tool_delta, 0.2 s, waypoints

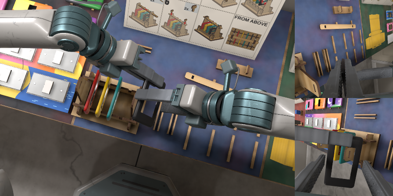R 30 794 162, -67 71 21, 68 70 -20, 81. L 36 798 213, 66 73 -20, 69 -69 -21, 7. Base. Camera 1001, 2 98 21, 100 -2 0

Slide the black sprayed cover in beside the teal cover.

R510520476496505512500 L500488488523500499493 B500500500
